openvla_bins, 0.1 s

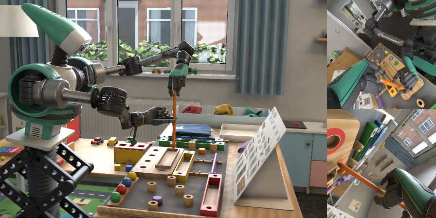R 44 48 1768, 99 1 -15, 15 -19 97, 20, tips 15 22 124, 15 71 125, 7 43 74, -10 40 66, -22 39 59. L 51 -69 1742, -1 98 19, 37 -17 91, 0, tips 4 -37 124, 27 -56 125, 7 -45 70, -10 -42 62, -22 -41 56. Base. Camera 549, 1 -98 -19

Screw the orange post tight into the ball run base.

128 128 128 128 128 128 54 128 128 128 128 128 128 128 128 128 128 128 128 128 128 128 128 128 128 128 128 128 17 132 130 129 125 126 129 128 128 128 128 128 128 128 128 128 128 128 128
